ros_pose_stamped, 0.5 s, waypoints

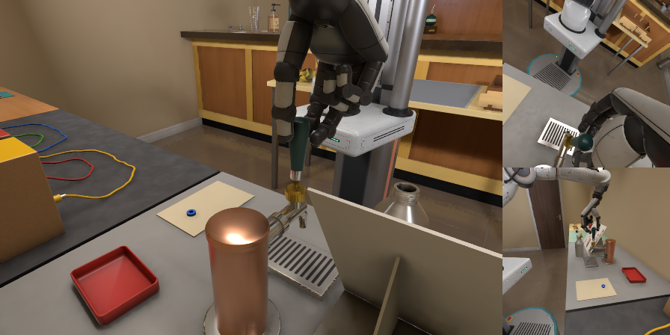R 580 350 264, 31 2 -95, -95 -6 -31, 34, tips 22 39 177, 34 95 178, 9 94 178, -14 57 93, -30 55 84. Base. Camera 888 642 415, -54 -71 -45, -79 61 -2
pose: {position: {x: 0.5798, y: 0.3498, z: 0.2642}, orientation: {x: -0.719, y: 0.677, z: -0.106, w: 0.114}}
gripper: {position: 0.0343}
thumb: {thumb_x: 0.0218, thumb_y: 0.0388, thumb_z: 0.1766}
index: {index_x: 0.0337, index_y: 0.0947, index_z: 0.1779}
middle: {middle_x: 0.0092, middle_y: 0.0940, middle_z: 0.1779}
ring: {ring_x: -0.0143, ring_y: 0.0571, ring_z: 0.0934}
little: {little_x: -0.0304, little_y: 0.0553, little_z: 0.0843}
base: {forward: 0.0000, left: 0.0000, turn_left: 0.000}

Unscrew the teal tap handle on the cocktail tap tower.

pose: {position: {x: 0.5798, y: 0.3498, z: 0.2642}, orientation: {x: -0.719, y: 0.677, z: -0.107, w: 0.113}}
gripper: {position: 0.0246}
thumb: {thumb_x: 0.0209, thumb_y: 0.0397, thumb_z: 0.1767}
index: {index_x: 0.0337, index_y: 0.0859, index_z: 0.1779}
middle: {middle_x: 0.0092, middle_y: 0.0857, middle_z: 0.1780}
ring: {ring_x: -0.0144, ring_y: 0.0573, ring_z: 0.0937}
little: {little_x: -0.0302, little_y: 0.0555, little_z: 0.0836}
base: {forward: -0.0001, left: -0.0001, turn_left: 0.000}
